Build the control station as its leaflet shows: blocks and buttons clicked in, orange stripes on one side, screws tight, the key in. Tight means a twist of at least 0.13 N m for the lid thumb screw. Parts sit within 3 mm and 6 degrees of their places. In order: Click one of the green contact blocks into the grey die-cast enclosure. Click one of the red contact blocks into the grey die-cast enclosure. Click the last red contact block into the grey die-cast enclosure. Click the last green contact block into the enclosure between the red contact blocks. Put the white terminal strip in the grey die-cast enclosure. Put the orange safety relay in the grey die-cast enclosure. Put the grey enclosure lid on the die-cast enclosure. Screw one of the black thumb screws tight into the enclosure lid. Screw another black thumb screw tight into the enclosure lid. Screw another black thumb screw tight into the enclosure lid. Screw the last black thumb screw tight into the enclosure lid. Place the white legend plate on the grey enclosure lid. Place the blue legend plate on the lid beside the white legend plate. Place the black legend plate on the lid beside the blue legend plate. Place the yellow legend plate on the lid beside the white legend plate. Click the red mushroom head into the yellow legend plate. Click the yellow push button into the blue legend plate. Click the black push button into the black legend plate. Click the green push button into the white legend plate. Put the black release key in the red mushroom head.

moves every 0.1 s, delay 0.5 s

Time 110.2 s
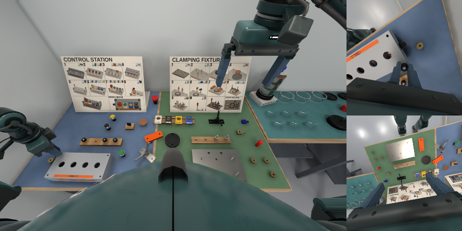C550 R546548318500600500400500499110e609527296 L383624305499600500427500569018e367536239 E500550

L500504498
L498504498
hold
L497504499
L496504499
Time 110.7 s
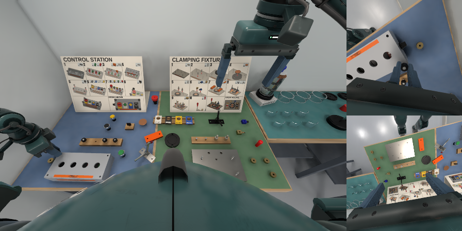C550 R546548318500600500400500499110e609527296 L383624305499600501427499569018e367536239 E500550

L496504500
L497503501
L498502501
L499502500
L499502500501500500500
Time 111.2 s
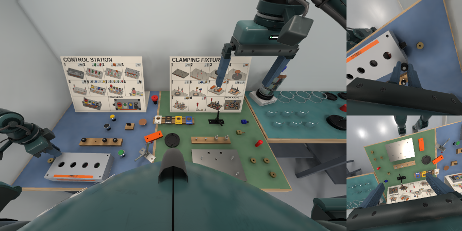C550 R546548318500600500400500499110e609527296 L383624305501600500427500569018e367536239 E500550

L500502500500500499500
L500502501500500499500
L500503501
L500504501
L500505500
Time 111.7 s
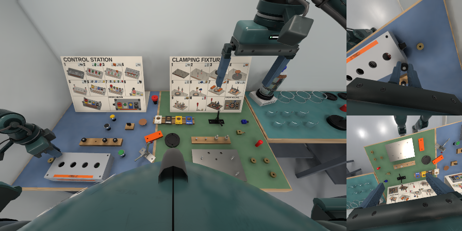C550 R546548318500600500400500499110e609527296 L383625305500600500427500569018e367536239 E500550

L500506500
L500505500
hold
L500504499
hold
L500501500
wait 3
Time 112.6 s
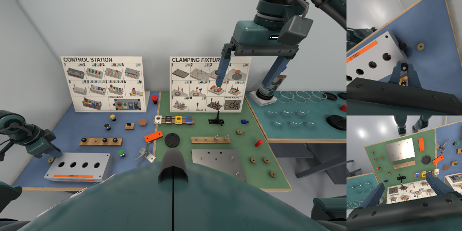C550 R546548318500600500400500499110e609527296 L383625305501600500427501569018e367536239 E500550

hold
L500501500500525500500
L500501500501550500500
L499501500501559500500
L499501500501559500500
L499501500501559501500
L500501500501560501500
L500501500501561500500
L500501500501560500500
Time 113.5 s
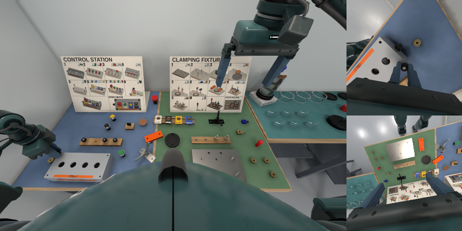C550 R546548318500600500400500499110e609527296 L383625305501600500447501585018e367536239 E500550

L500501500501559500500
L499501500501560500500
L499501500501560500500
L499501500501560499500
L499501500501561499500
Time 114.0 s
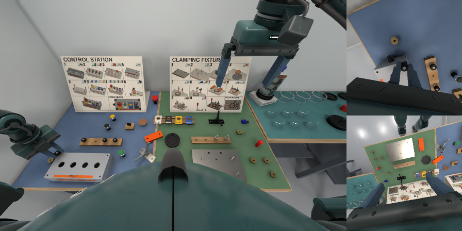C550 R546548318500600500400500499110e609527296 L383625304501600499562500579018e367536239 E500550

L499501500501559500500
L499501500501559500500
L498501500501559500500
L498501501501560500500
L499501501501560500500
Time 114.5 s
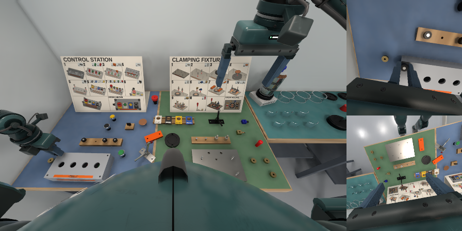C550 R546548318500600500400500499110e609527296 L382625304500600500598500479018e367536239 E500550

L499501501501560500500
L499501501501560500500
L499501501502560500500
L499501501502560500500
L499501501501560500500
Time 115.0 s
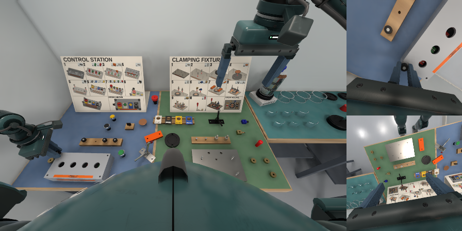C550 R546548318500600500400500499110e609527296 L382625304501600500524500403018e367536239 E500550

L499501501501556500500
L499501501501535500500
L499501501501513500500
hold
hold
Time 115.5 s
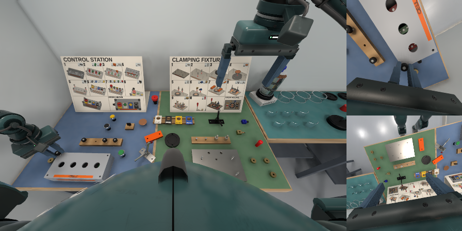C550 R546548318500600500400500499110e609527296 L382626305502600500424501435018e367536239 E500550

L500500500500500500500
hold
hold
hold
L500500500500474500515
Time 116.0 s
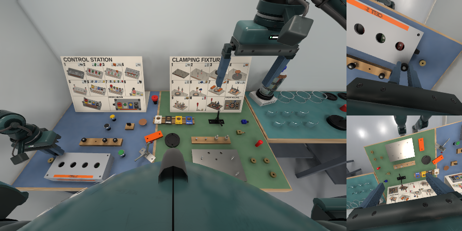C550 R546548318500600500400500499110e609527296 L382626305502600500401501485018e367536239 E500550

L499501500500449500509
L500501500500440500500
L500500500500440500500
L500499500500440500500
L500500500499440500500
L501500500499440499500
L501500500500440499500
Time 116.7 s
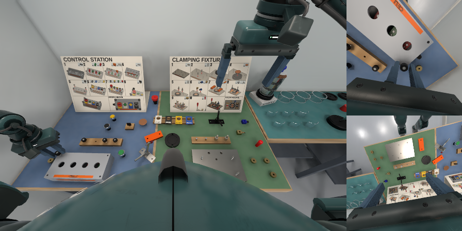C550 R546548318500600500400500499110e609527296 L382626305501600500419501441027e367536239 E500550

L500500500500439500500
L500500500499440500500
L500500500499440500500
L500500500499440500500
L500500500500440500500
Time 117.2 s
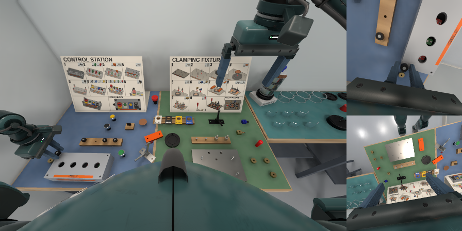C550 R546548318500600500400500499110e609527296 L382626304501600501507500400027e367536239 E500550

L500500500500440500500
L500500500499440500500
L500500500499440500500
L500501500500440500500
L499500499500440500500
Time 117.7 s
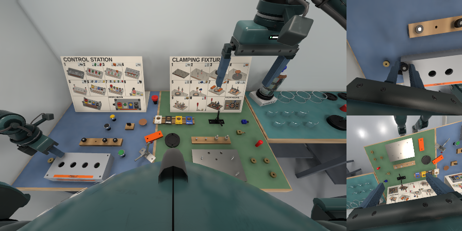C550 R546548318500600500400500499110e609527296 L383626304501600500597499474027e367536239 E500550

L499500499499441499500
L500500500499440499500
L501500501499440500500
L500500500499440500500
L500500500500440500500
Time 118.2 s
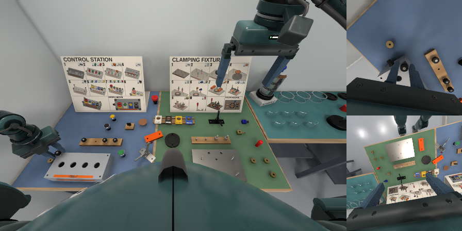C550 R546548318500600500400500499110e609527296 L383626304500600500566500576027e367536239 E500550

L499500500500443500500
L500500500499465500500
L500500500499488500500
L500500500500498500500
L500500500
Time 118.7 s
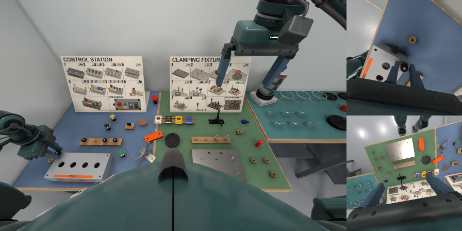C550 R546548318500600500400500499110e609527296 L383626304502600500460501592027e367536239 E500550

hold
L500500500500505500473
L500500500500525500500
L500500500500547500500
L500500500501558500500
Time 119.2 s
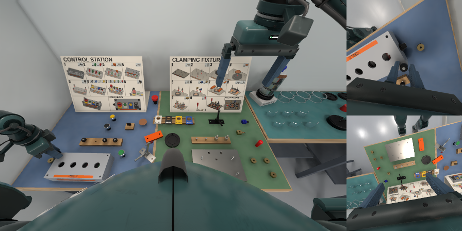C550 R546548318500600500400500499110e609527296 L382626305501600500426501567027e367536239 E500550

L500500500501560500500
L500500500501561500500
L500500500501560500500
L500500500501560501500
L500500500501560500500
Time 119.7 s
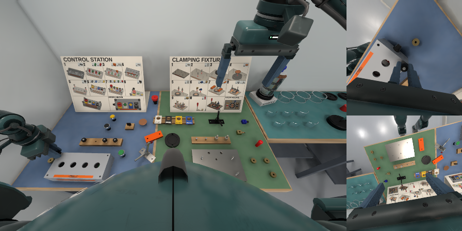C550 R546548318500600500400500499110e609527296 L383626305501600500464501593018e367536239 E500550

L500500500501560500500
L500500500501559500500
L500500500501560500500
L500500499501561500500
L500500499501560500500
